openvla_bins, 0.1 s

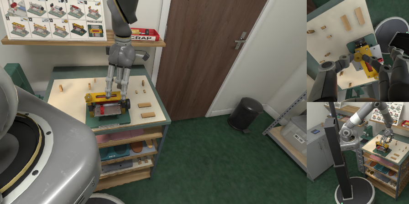R -134 -87 662, -13 74 66, -16 64 -75, 22, tips 0 -23 175, 30 95 176, 0 22 177, -30 98 175. Base. Camera 1374, 13 -74 -66

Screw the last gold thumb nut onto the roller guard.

128 129 128 128 128 128 12 128 128 128 128 128 128 128 128 128 128 128 128 128 128 128
